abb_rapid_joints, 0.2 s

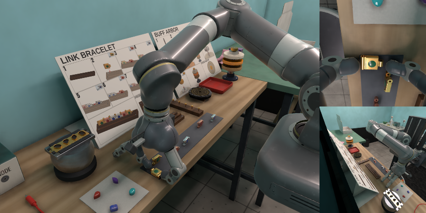R joints 33 73 90 131 -106 94 72, 385 224 8, 2 0 -100, 100 -4 2, 38, tips 0 -32 158, 30 124 157, 0 30 160, -30 123 158. Torso joints 705. Camera 79 600 473, 54 -69 -48, -79 -61 0
MoveAbsJ [32.6,72.7,89.6,131.5,-106.3,93.6,72.0], vmax, fine, tool0;
g_MoveTo 38.4;
Set_thumb [0.0,-32.0,158.0];
Set_index [30.3,124.3,157.1];
Set_middle [0.0,29.7,159.9];
Set_ring [-30.3,123.3,158.3];
Set_torso [705.0];

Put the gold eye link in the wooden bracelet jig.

MoveAbsJ [32.6,72.7,89.7,131.6,-106.3,93.6,72.0], vmax, fine, tool0;
g_MoveTo 37.9;
Set_thumb [0.0,-31.3,157.2];
Set_index [30.3,123.6,157.3];
Set_middle [0.0,29.8,159.9];
Set_ring [-30.3,124.8,156.7];
